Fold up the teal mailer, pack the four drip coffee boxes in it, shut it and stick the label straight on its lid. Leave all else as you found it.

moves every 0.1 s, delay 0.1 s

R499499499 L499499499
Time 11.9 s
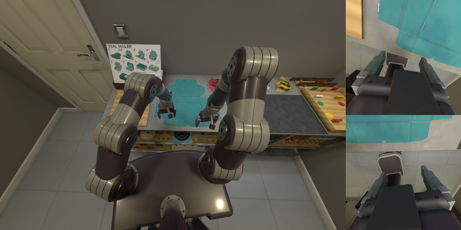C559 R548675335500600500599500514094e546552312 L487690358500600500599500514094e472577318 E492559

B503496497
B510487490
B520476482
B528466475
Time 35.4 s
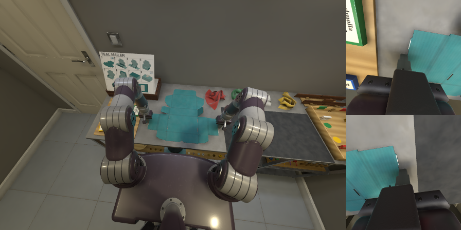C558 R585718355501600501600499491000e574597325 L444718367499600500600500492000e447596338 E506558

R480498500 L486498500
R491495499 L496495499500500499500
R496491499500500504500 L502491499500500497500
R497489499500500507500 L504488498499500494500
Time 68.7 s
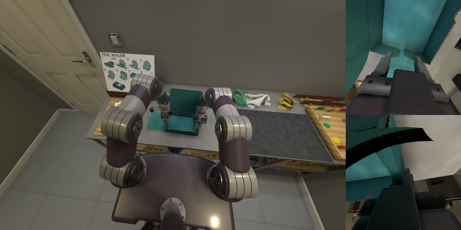C558 R544712345494589456599500487014e547604333 L486701363505600501493501400065e473584329 E506558

R498508500
R498511500
R498513500499499499506
R498512500
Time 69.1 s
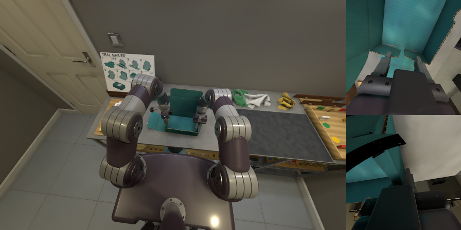C558 R544714346495590456599499487014e548605334 L486701363505600501493501400065e473584329 E506558

R498510499
R498510499
hold
hold
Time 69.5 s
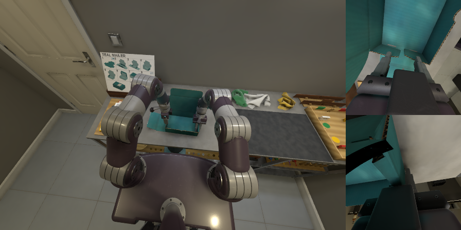C558 R544715346495591458599499487014e548605334 L486701364505600501493501400065e473584330 E506558

R497508497
R497508497495500500515
R497508497495500500507
R498508497495499500496
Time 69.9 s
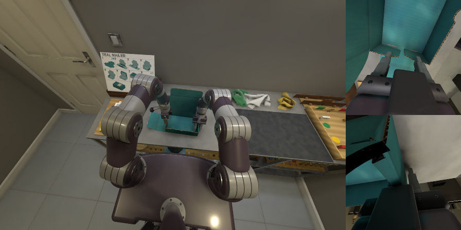C558 R544715346494591459599500486022e548605333 L487701363505600501493501400065e473584329 E506558

hold
R500506497495499500497 L499508500
L498500500
R500506497 L496490501499499500503
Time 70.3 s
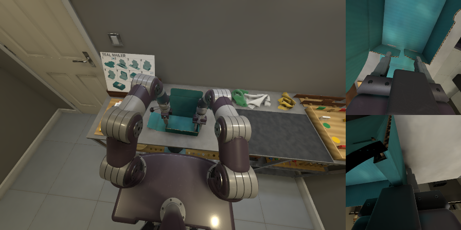C558 R544715346494591459599500486021e548605333 L486700363505600500492501400067e473583329 E506558

L488481501498494499500
L478477501497487497496
L468486502494477495500
L462497502492469493496
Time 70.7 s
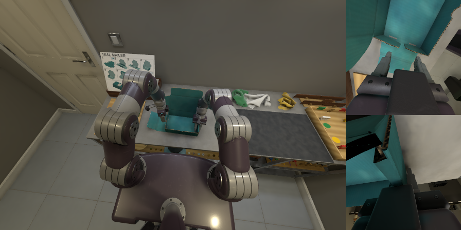C558 R544715346494591459599500486021e548605333 L477693363510599497513496401064e465577328 E506558

L461503504492466492500
L461506505492465492496
L462508505492465492500
L463510505492465492496
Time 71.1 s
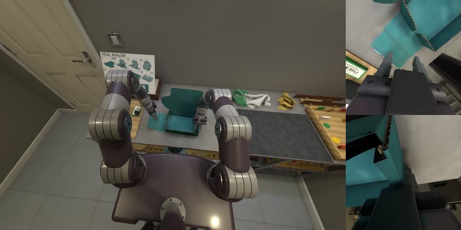C558 R544715346494591459599500486021e548605332 L460695364526596495560480423056e449581330 E506558

L464513505492465492500
L466518505492465492496
L471524505492465493500
L477528505492468493496
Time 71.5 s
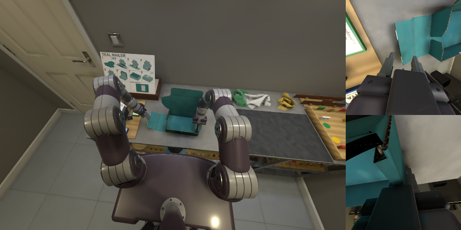C558 R544715346494591459599500486021e548605332 L446703366540592500587463467048e434591331 E506558

L487519504496480496500
L496506502499493499496
hold
L501500500501500501496
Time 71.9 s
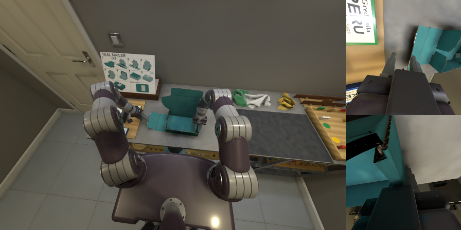C558 R544716346494591459599500486021e548605332 L442708367543590504589458485040e429596332 E506558

hold
L501500501500501500496
hold
L501500501500500500496
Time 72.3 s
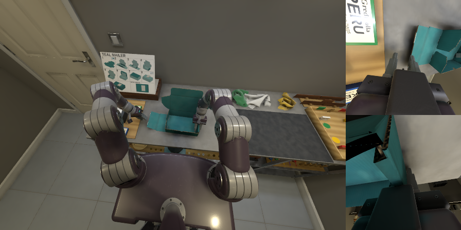C558 R544716346494591459599500486021e548605332 L442708367543590504589458484032e429596332 E506558

hold
L501499500500500500496
hold
L500500500500500501496
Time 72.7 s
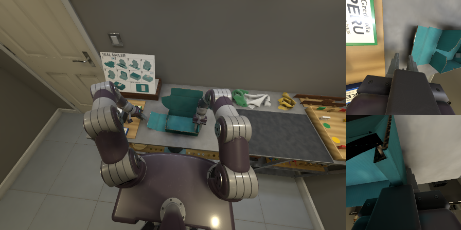C558 R544716346494591459599500486021e548605332 L442708367543590504589458484020e429596332 E506558

hold
L501500500500500500496
hold
L501500501500500500496
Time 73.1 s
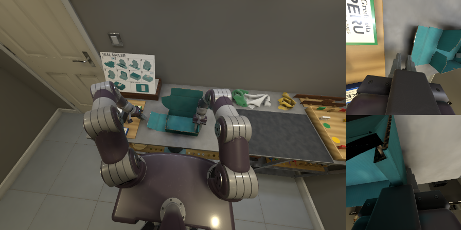C558 R544716346494591459599500486021e548605332 L442708367543590504590458484016e430596332 E506558

hold
L500500500500500500497
hold
L501499500500500500497
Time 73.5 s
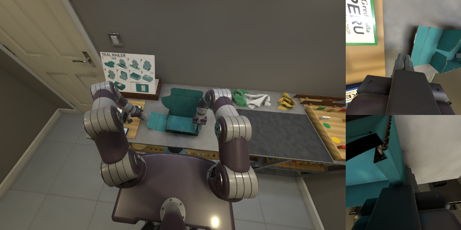C558 R544716346494591459599500486021e548605332 L442708367543590504589458484008e429596332 E506558

hold
L501506500500500501500
L501520500500500504500
L505526499500500505500
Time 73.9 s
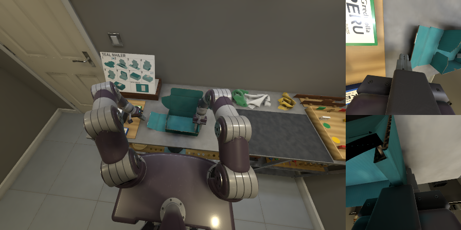C558 R544716346494591459599500486021e548605333 L442712367541591504590460484000e430599333 E506558

L513516498500500501500
L517502497500501496500
L516493497499501491500
L514490498498501488509
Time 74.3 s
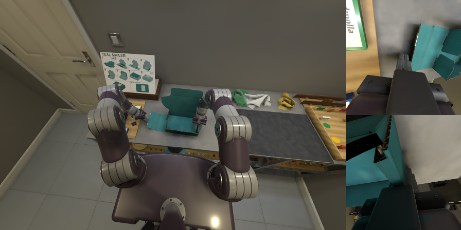C558 R544716346494591459599500486021e548605333 L449714366547588503587454484000e432602333 E506558

L514490497498501486500
L518492496498502486516
L523495496498502488500
L527496495498501491519
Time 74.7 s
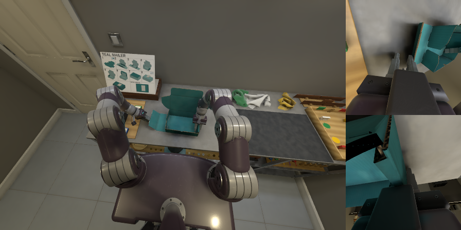C558 R544716346494591459599500486021e549605332 L455711364562579500578439483022e431605334 E506558

L529496494498500492500
L530498494498501493515
L527501495498501494500
L522501496498500496505
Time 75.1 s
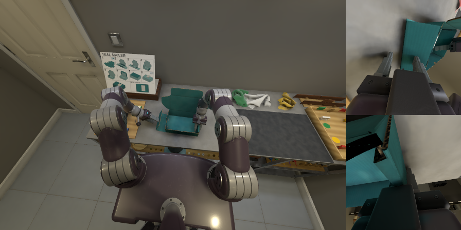C558 R544716346495591459599500486021e548605332 L468710362570571497570430485061e435607335 E506558

L518500496
L516496495499500500500
L514489494
L512484492499500500504
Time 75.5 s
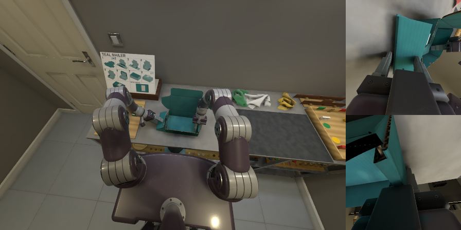C558 R544716346495591459599500486021e548605332 L474707360570571496570430486066e439604335 E506558

L512482491
L512484490500501500500
L514487487500501502500
L516491484499500505496
